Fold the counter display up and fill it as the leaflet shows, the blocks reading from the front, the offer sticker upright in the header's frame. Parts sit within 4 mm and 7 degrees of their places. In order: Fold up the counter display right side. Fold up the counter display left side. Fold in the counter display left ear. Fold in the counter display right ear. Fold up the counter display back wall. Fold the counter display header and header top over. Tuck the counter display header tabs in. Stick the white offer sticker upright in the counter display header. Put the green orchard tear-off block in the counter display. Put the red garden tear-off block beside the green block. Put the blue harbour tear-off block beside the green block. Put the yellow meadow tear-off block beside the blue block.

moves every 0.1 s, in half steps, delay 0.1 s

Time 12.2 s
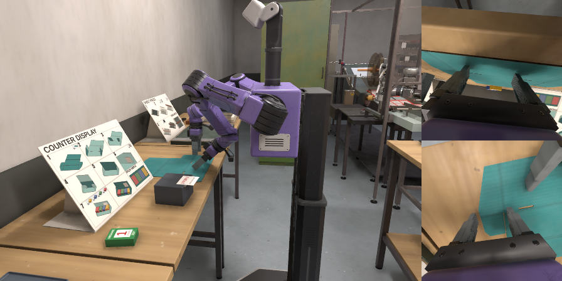C516 R475616608499600494479494402065e536530660 L477618573433570526465502406094e482520510

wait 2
R497502501
R497506501
R497512501
R497514501
R497514501
R497514501
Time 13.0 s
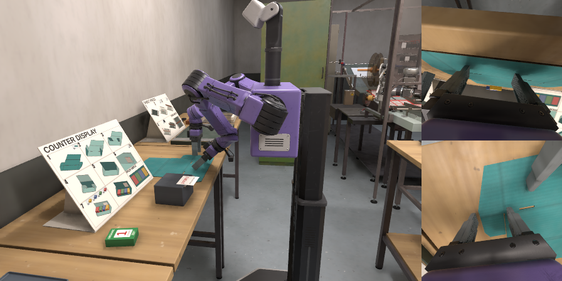C516 R475617608499600494479494402065e535530660 L477618573434570526465502406094e482520510

R497514501
R497514501
R497514501
R497514501
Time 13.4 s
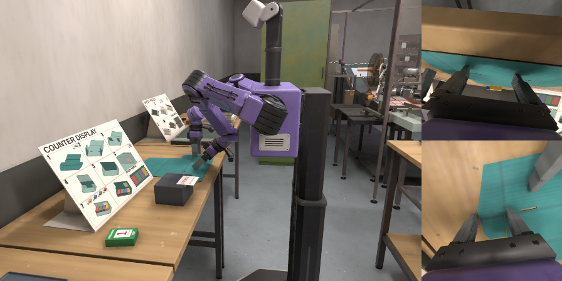C516 R475619608499600494479494402065e535530659 L477618573434570526465502406094e482520510

R497514501
R497514501
R497512501
hold
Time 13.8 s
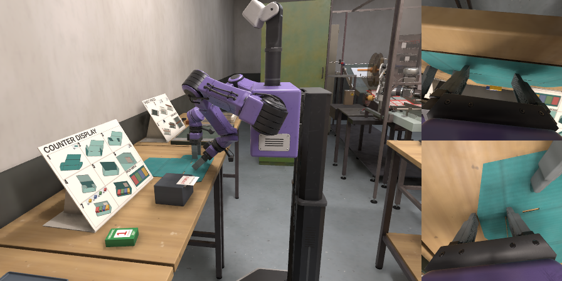C516 R475621608499600494479494402065e534531659 L477618573434570526465502406094e482520510

R497500501
L497512501
hold
hold
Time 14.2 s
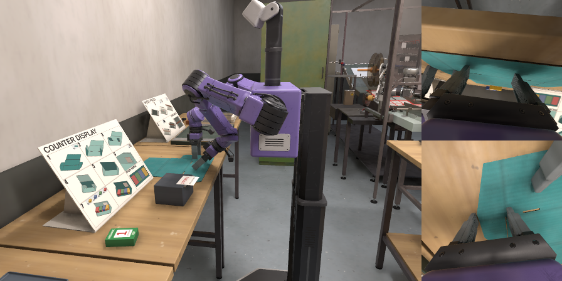C516 R475621608499600495479495402065e533531659 L477618573434570526465502406094e482520510

hold
hold
R497502498
R498502496
R496502495
